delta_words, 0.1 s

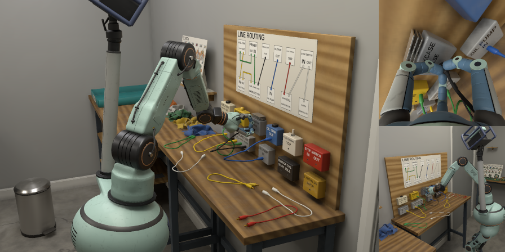R 270 556 1729, 86 41 29, -39 91 -13, 6, tips 0 -6 128, 13 3 132, -11 9 131. Base. Camera 714, -1 29 96, 100 2 0

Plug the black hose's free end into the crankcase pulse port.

R right 7 up 2 away 3 tipaway 0 close 4t500506497i472494475m523485476 B500500500
